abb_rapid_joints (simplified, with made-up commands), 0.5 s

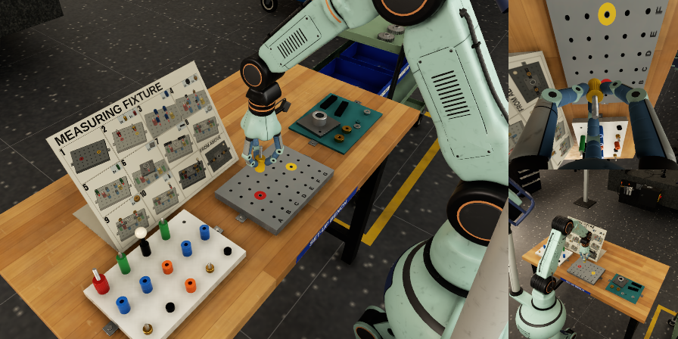R joints -1 23 107 1 42 -146, 462 13 949, 1 1 -100, -84 54 0, 19, tips 0 -15 146, 17 10 146, -14 9 146. Torso joints 281. Base. Camera 4 610 1619, 45 -57 -69, -78 -63 1
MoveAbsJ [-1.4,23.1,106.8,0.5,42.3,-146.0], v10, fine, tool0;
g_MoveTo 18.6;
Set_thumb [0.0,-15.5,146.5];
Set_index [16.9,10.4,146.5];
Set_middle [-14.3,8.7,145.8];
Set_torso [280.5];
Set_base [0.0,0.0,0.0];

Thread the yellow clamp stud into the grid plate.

MoveAbsJ [10.7,23.5,111.4,2.4,37.2,-167.6], v300, fine, tool0;
g_MoveTo 4.0;
Set_thumb [0.0,0.3,138.6];
Set_index [-4.1,-3.4,133.6];
Set_middle [4.5,-2.2,134.4];
Set_base [0.0,-0.2,0.0];
